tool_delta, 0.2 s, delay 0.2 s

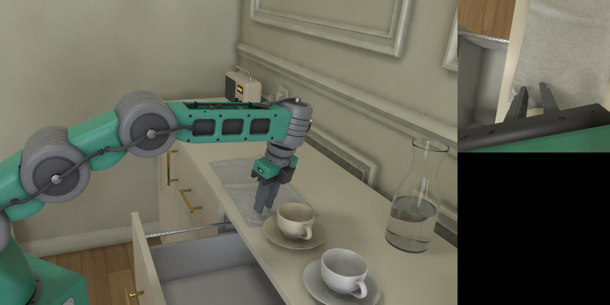R 109 525 898, -15 98 16, 72 0 69, 25. Camera 1418, 2 39 92, 100 -4 0

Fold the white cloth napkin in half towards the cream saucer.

R500479501506493474511
